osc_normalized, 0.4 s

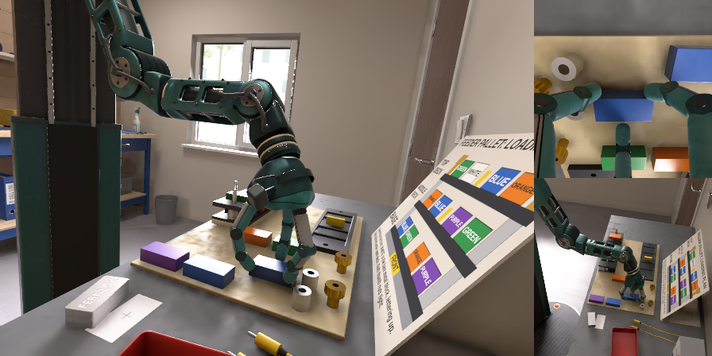R 542 140 38, 0 0 -100, -99 11 0, 55, tips 0 -36 153, 31 18 152, -31 18 153. Base. Camera 799 -158 235, -69 71 -17, 70 71 10

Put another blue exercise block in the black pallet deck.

[0.001, 0.001, -0.031, 0.000, 0.000, 0.000, 0.25, 0.000, 0.000, 0.000, 0.000, 0.000, 0.000, 0.000, 0.000, 0.000, 0.000, 0.000, 0.000]
